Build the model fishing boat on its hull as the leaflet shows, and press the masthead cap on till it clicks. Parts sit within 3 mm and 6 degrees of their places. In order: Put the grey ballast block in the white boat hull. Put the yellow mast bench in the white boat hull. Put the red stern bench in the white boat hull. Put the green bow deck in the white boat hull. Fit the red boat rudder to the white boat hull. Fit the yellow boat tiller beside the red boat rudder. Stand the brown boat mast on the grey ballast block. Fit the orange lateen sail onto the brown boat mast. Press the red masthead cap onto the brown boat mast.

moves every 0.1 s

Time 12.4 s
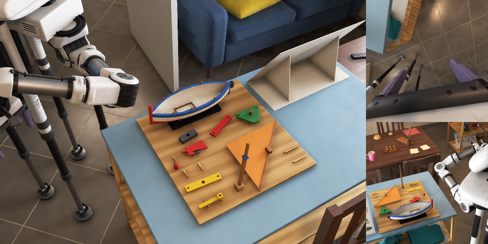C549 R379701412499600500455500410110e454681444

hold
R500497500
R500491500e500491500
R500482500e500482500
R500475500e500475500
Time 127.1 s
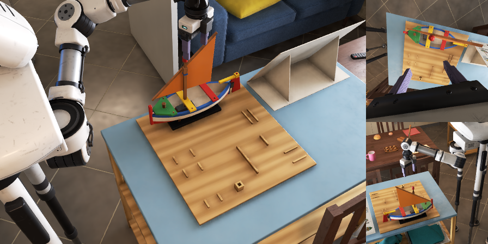C549 R509672477500600501560499580080e423642474

hold
hold
hold
hold
hold
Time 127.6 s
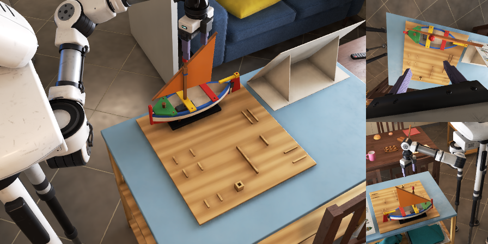C549 R508672477500600501560499580080e423642474

done
